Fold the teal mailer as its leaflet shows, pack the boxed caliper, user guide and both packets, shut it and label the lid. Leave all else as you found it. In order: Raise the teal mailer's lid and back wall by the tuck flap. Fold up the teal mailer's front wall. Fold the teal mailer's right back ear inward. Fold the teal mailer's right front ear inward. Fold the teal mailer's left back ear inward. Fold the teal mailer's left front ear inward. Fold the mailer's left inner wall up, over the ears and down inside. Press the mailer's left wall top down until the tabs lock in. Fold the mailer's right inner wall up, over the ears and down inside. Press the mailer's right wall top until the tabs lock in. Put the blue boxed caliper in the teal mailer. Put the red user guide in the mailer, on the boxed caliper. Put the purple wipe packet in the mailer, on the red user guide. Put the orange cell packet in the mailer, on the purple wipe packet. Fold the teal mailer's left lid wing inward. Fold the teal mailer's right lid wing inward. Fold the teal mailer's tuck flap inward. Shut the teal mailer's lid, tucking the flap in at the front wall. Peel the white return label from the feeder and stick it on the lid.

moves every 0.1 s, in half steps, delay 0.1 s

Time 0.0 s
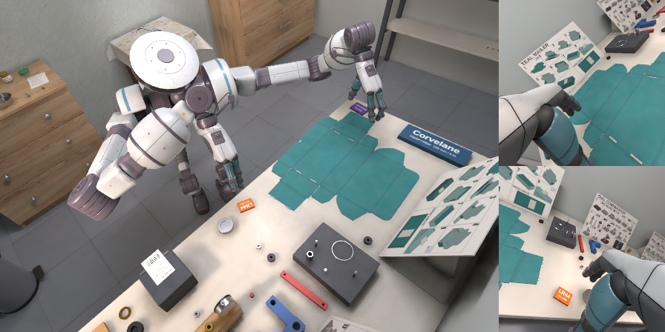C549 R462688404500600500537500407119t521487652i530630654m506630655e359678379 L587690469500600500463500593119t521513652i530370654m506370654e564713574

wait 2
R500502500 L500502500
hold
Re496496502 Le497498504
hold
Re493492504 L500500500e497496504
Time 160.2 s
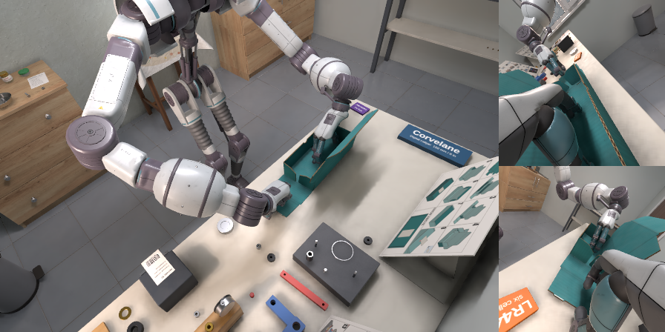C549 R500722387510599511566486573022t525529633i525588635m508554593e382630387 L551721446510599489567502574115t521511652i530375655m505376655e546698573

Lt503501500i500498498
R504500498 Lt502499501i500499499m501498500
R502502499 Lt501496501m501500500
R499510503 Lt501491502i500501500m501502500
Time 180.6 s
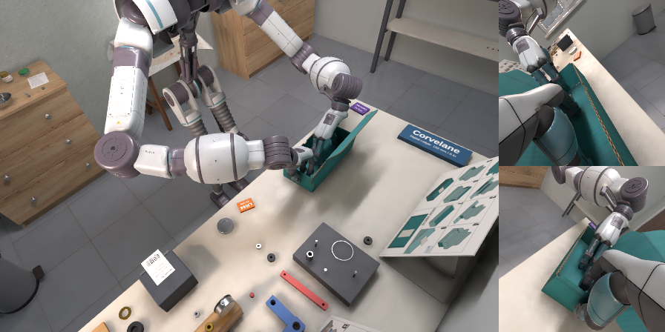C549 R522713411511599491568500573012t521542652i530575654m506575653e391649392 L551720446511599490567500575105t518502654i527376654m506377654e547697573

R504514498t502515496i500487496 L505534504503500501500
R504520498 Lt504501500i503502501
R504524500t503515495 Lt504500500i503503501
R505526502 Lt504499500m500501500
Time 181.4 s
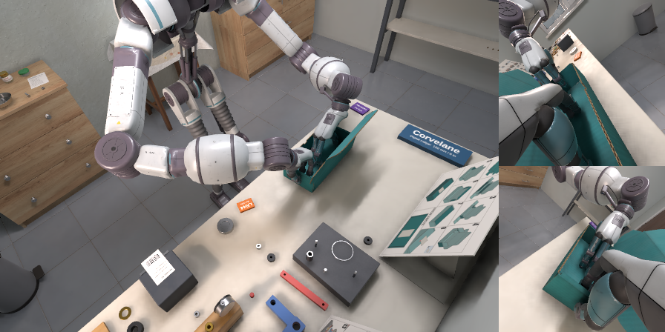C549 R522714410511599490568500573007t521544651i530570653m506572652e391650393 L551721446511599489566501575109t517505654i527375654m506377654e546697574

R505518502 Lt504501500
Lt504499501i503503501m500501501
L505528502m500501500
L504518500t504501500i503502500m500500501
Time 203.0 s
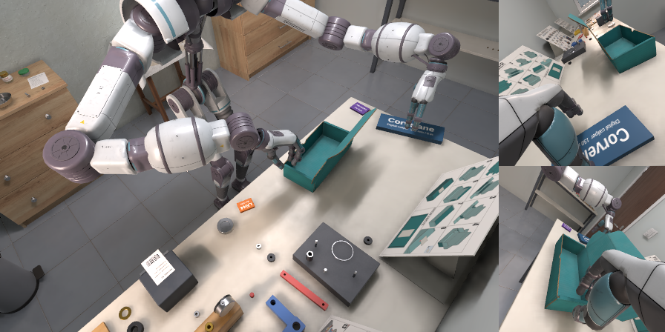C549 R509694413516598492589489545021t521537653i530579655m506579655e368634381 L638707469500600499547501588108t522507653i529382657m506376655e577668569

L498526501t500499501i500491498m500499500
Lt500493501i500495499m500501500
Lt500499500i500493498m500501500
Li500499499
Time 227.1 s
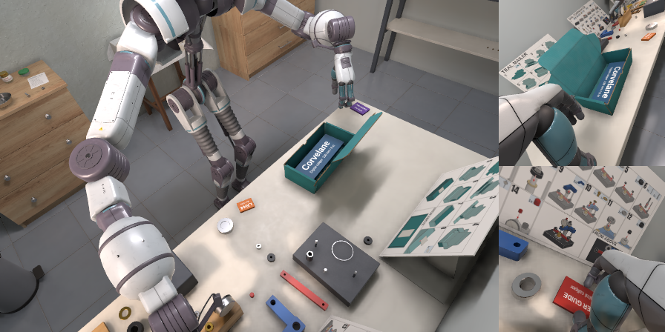C549 R457724265500600500551500414030t523523637i524593638m509555589e382641379 L570694492500600500484500599070t521487653i530397655m506397655e553681622

hold
Rt500507498i501493497m500500496
R500498500
R502488499t500508498i501491497m500500497
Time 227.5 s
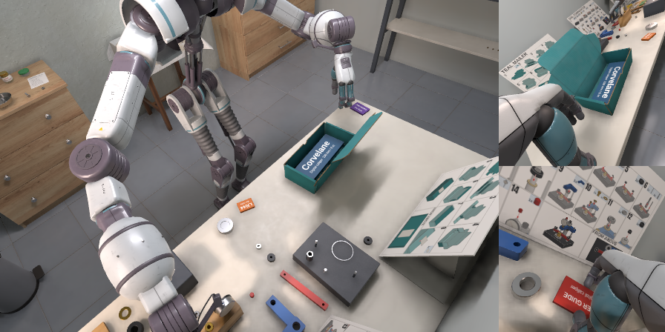C549 R457724265500600500551500414030t524523636i524593637m509555584e382641379 L570694492500600500484500599070t521487653i530397655m506397655e553681622

R503474496t500509498m500500498
R503464494
R503458494t501511497i502490497m500500498
R503452494
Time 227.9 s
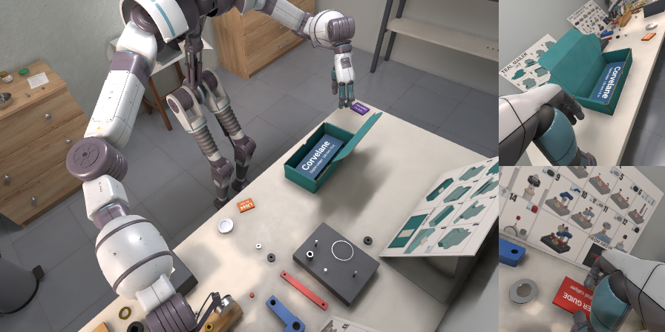C549 R458719264500600500551500414030t523523636i524593637m509555582e382640378 L570694492500600500484500599070t521487653i530397655m506397655e553681622

R502460495t501512497i502488497m500501498
R499482498
hold
hold
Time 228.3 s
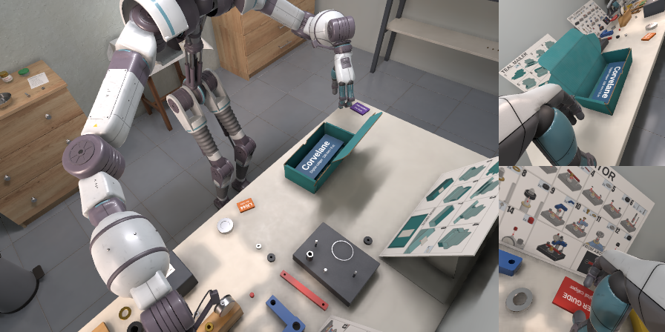C549 R458712263500600500551500414030t524523636i525593637m509556580e381637378 L570695492500600500484500599070t521487653i530397655m506397655e553681622

hold
Lt501501500i500498500m500501499
Lt500507501i498492501m500514495
Lt500516501i495486501m500537476
Lt500521499i493480499m502543454
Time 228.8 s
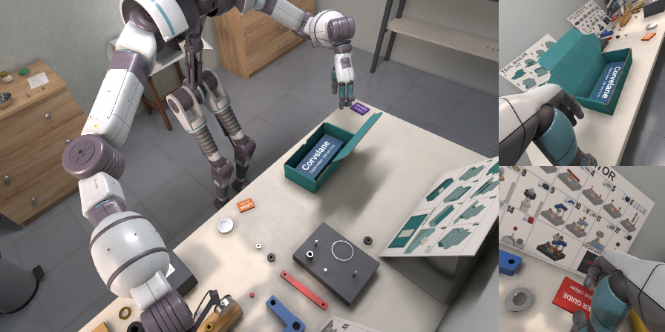C549 R458712263500600500551500414030t524523636i525593637m509556580e381637378 L570694492500600500484500599073t521492654i528391655m506407651e553681622

Lt500518497i494483497m503530452
hold
Lm500503488
Lm500500493
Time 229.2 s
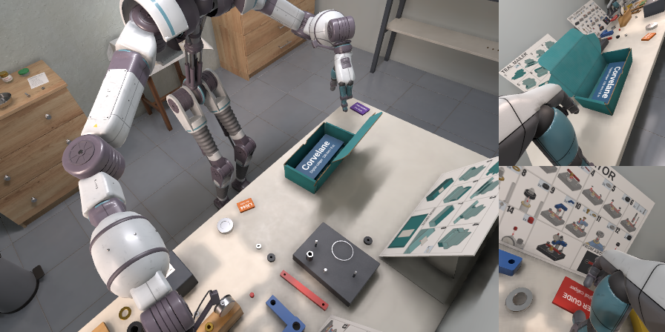C549 R458712263500600500551500414030t524523636i525593637m509556580e381637378 L570694492500600500484500599082t521513652i522374654m509446599e553681622

hold
hold
Lm500500499
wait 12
R502456504 L505502504498508496500t500496501i500501500
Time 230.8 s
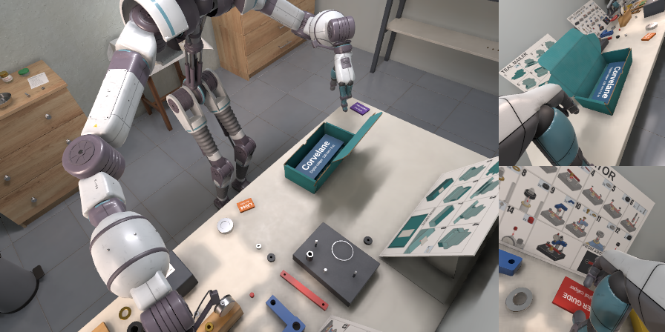C549 R458712263500600500551500414030t524523636i525593637m509556580e381637378 L570694492500600500484500599083t521513652i522374654m508446593e553681622

R506414506e475460495 L509502509497516495500
R505390509e475452495 L511500512496518493500i500499500
R507400517500498500500e478462496 L509504513496518493500t500497501i499498499
R515418533502492499500 L511502512496518493500
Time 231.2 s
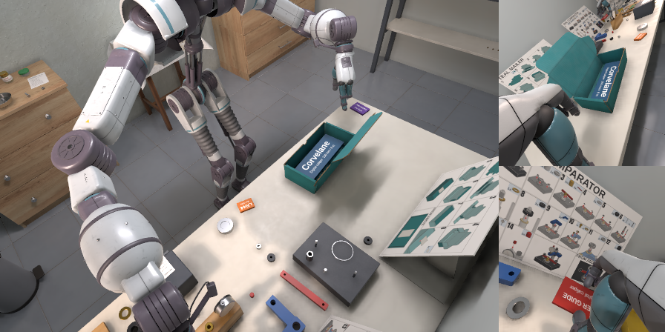C549 R459698264500600500551500414030t524523636i525593637m509556580e377631377 L572695494503600499493502600077t521510652i522379655m508446593e553679625

R520446555503484501500 L510504510497518495500t500496501i500499500
R531468574500476500500 L512502509499516494500i500498500
R535484590500470500500 L513504511498516492500t500490502i500505501m500500497
R537494603503468501500 L513506511496518493500t500498500i500500499m500500499
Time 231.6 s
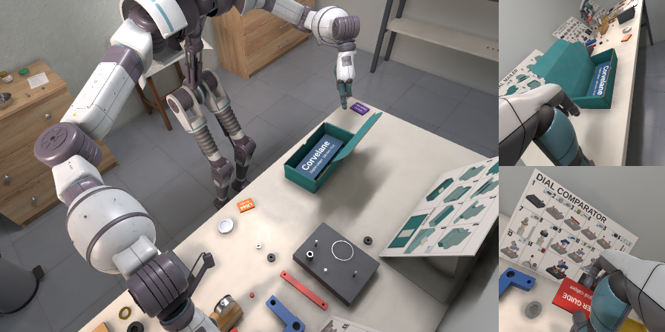C549 R463685275500600499559499420030t524523636i525593637m509556580e368626379 L574695496508600496506504600073t521506653i521379655m508446593e553675629

R539496606504468500500 L512506509496518493500t500498499i500501499m500500501
R536494605504468498500e462484514 L510506510497518495500
R533492603502468499500e467480511 L510506510499518494500t500498499i500503499
R532492601502468499500 L511504512498518492500t500497500i500502500
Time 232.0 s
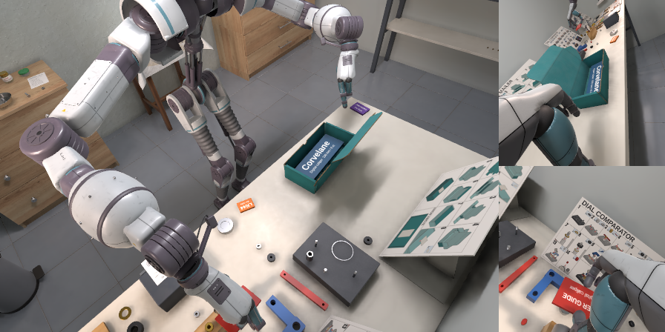C549 R471683297500600499576500436030t524523636i525593637m509556580e359623382 L577697498513599492520506598068t521502653i521382655m508446593e553672633

R533498603504468498500 L511504512496518493500t500488501i500511501m500500497
R528504603504470500500 L513504511496516493500t500498500i500502500m500500499
R523508606504470500500 L515504510497516495500t500497500i500503500m500500501
R522512609502468499500 L512506509499518494500t500497500i500501500m500500501e499496507
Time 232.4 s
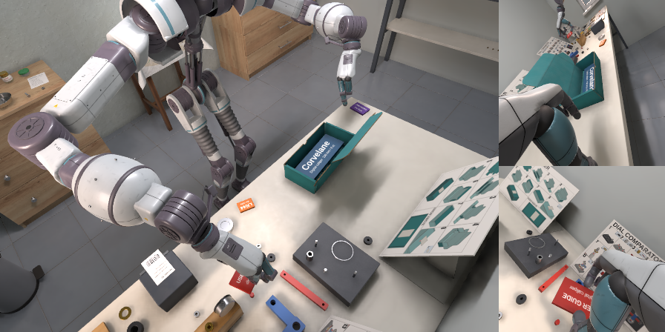C549 R477682319500600499589500454030t524523636i525593637m509556580e354621384 L580697500517598488533506594056t521494654i521390655m508446591e553669636

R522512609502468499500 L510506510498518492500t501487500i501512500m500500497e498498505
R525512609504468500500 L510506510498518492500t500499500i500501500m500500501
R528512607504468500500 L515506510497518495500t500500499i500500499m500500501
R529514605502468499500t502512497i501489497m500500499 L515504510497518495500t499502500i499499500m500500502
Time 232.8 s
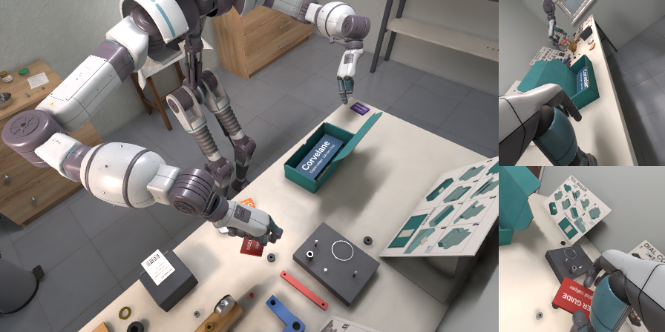C549 R482685342500600499597500476030t524523636i525593637m509556580e350620386 L582699502520597483545506589047t522488654i522396655m508446591e553668637

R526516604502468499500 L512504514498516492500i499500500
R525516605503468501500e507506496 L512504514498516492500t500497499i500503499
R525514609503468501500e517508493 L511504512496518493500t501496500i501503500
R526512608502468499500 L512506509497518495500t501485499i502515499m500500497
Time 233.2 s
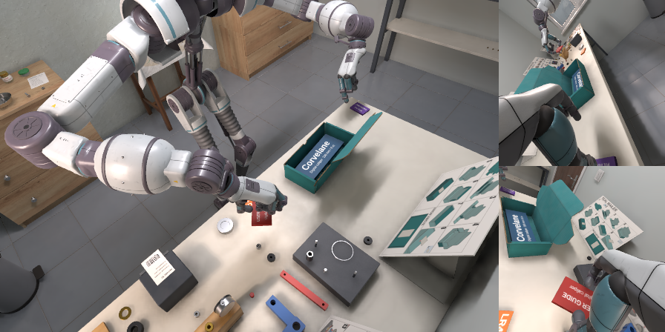C549 R487688365500600499600500499030t525523636i524593637m509556579e351621385 L585699505523595479557505582049t521489653i521394655m508446593e553666639

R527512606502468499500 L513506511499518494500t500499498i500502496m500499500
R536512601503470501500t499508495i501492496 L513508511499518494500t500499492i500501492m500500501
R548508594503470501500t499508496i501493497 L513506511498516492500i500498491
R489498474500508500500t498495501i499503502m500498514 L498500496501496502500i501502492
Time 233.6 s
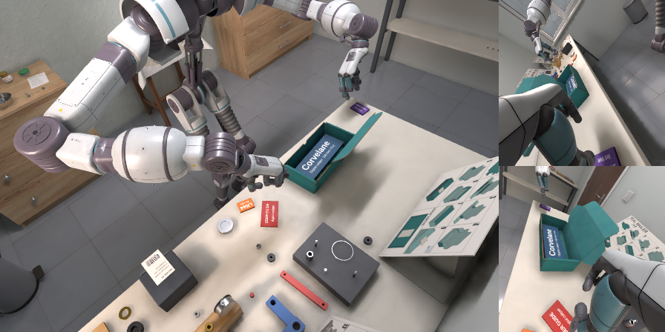C549 R493690387500600499597500522012t526536633i526581633m509556579e356625384 L588700507524593473568504573039t522482650i522402650m508445592e553665640

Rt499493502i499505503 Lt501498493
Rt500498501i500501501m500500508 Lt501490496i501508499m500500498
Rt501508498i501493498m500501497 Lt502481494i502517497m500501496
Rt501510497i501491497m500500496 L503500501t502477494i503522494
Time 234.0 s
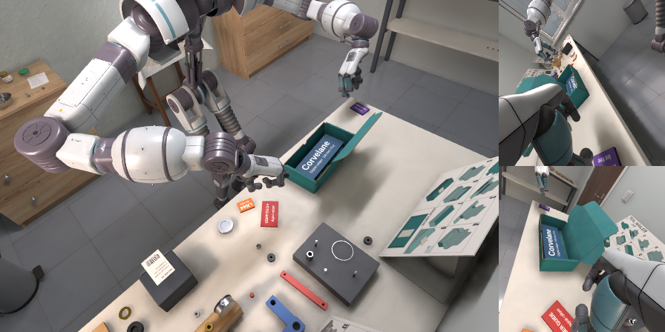C549 R492690385500600499598500519014t524533633i526582634m509554592e355625384 L587700507524594474567504575033t523479641i523405642m508446593e554665639

R504508500496502500500t500495501i499506501m500500503 L508506502t500508500i499492500m500500502
R500532500484510500500t499490502i498511502 L514518501499506498500t499516502
R498552501475516500500t499494502i499506502 L521528500497512495500t500507496i500493496
R497560504472518499500t500496501i500503501 L524534503497512495500t501500493i501501493
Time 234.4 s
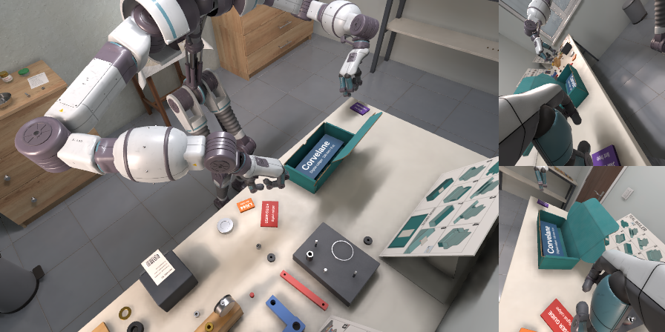C549 R492693384500600494599501516014t525534632i526583634m509554592e355625384 L589702507524593473568504573027t523474640i524409642m508446592e553666639

R500562504471520497500t500496500i500503500 L525536505497512495500t500503499i500497499
R503562505470520498500t500493501i499507500 L526538506499512494500
R505562504470520498500t500498500i500502500e516538500 L525536505499514494500t500503501i500497501
R502562504469520496500t500497500i499503500 L527536504499514494500i500500499
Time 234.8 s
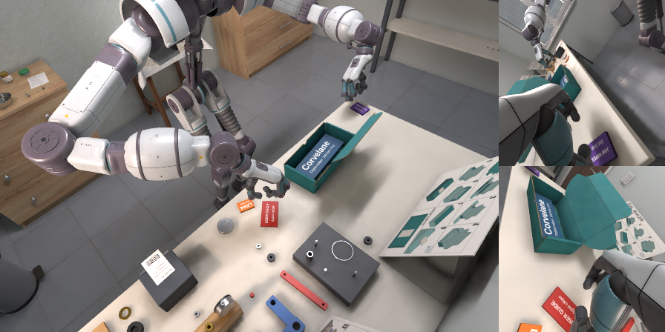C549 R492706384498597475600502501022t524528633i525588635m509554593e355631385 L594710507525592469574502567031t524478637i524406638m508446593e553669637

R501556502471516497500t500495503i499505503 L523532501497510495500t500500499
R499532503481510499500t496491509i498506507 L513518502
Rt497494507i498505507
Rt497497504i498504506 L501498502502500499500
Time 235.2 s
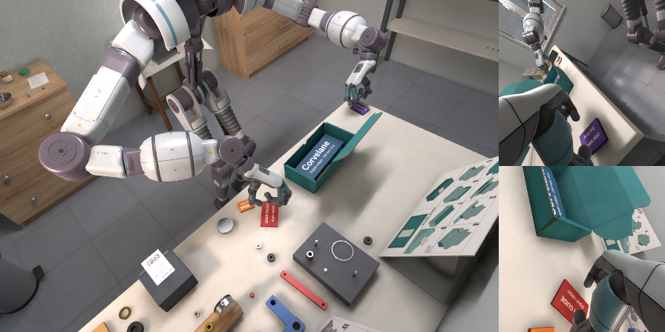C549 R492716384495591458599500490032t523522638i524594639m509554593e359640386 L599716508525590466579501561032t524478636i524406637m508446593e553671635

Rt499499502i499502503
hold
Rt501499501
Rt502499500
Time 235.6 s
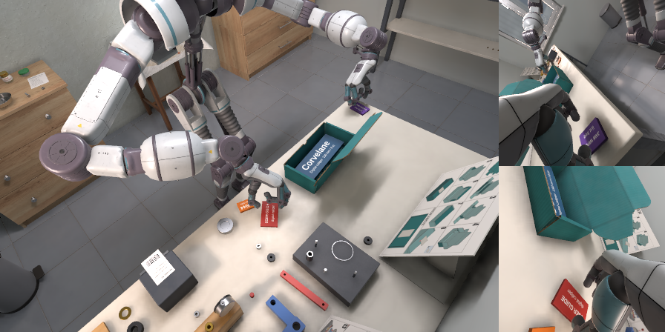C549 R492716384495590457599500489037t521519643i522598644m509554593e359640386 L599716508525591466579500561032t524478636i524406637m508446593e553671635

L502500499
hold
hold
R502508495
R501518488
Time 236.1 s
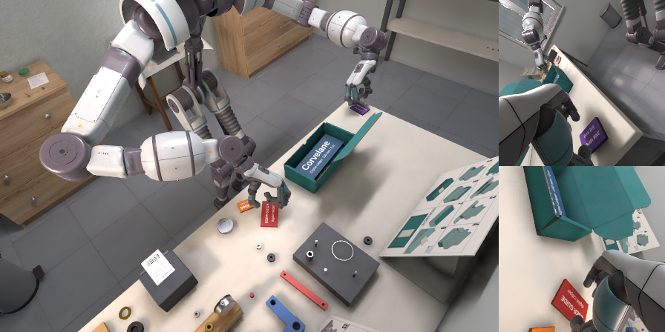C549 R492716384495590457599500489038t522518643i522598645m509554593e359640386 L599716508525591466579500561032t524478636i524406637m508446593e553671635

R500524487503502501500
R500522487
R501522488
R501520490
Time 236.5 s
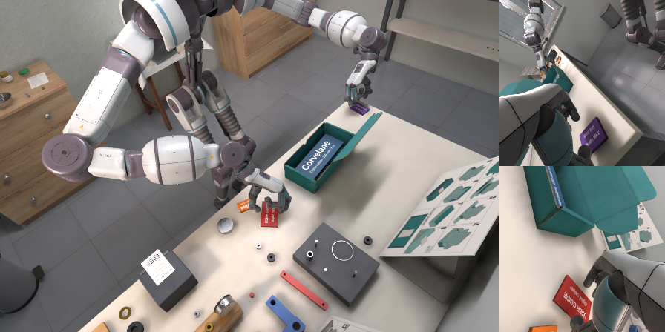C549 R492720381495591458599501488038t522518643i522598645m509554593e360641386 L599716508526591466579500561032t524478636i524406637m508446593e553671635

R501512493500502500500
R500504496
R499504498500500500500i500501500
Rt501503497i501499497
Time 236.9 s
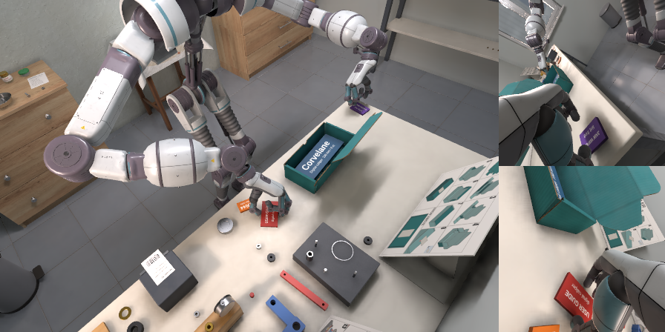C549 R492723380495591458599500488038t522518643i522597644m509554593e360642386 L599716508526591466579500561032t524478636i524406637m508446593e553671635

Rt502506491i502496491
Rt502509492i502492492
Rt501510494i502491495
Rt500502501i500499500
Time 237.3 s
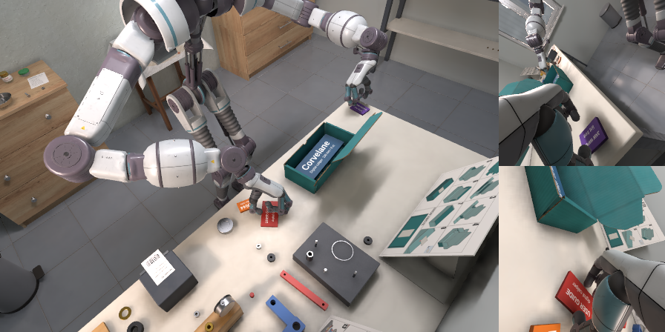C549 R492723379495591458599500488029t524524635i524593636m509554593e360642386 L599716508525591466579500561032t524478636i524406637m508446593e553671634

R500500500t500503501i501494499m500500497
R500502500t500508500i501489497m500499496
Rt500511499i501489497m500500496
Rt501512497i502489496m500500496
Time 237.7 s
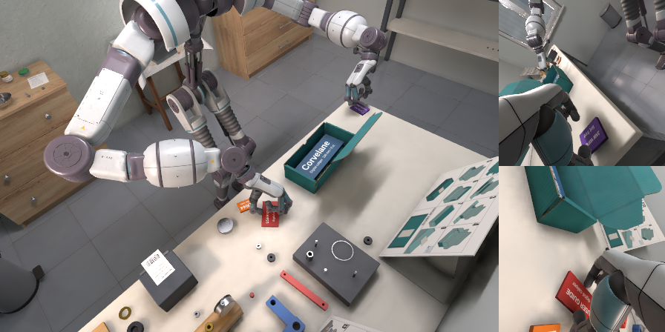C549 R492723379495591458599500488029t524524636i524592637m509554590e360642386 L599716508526591466579500561032t524478636i524406637m508446593e553671635

Rm500500496
Rm500500496
R500500500m500500496
R498490501
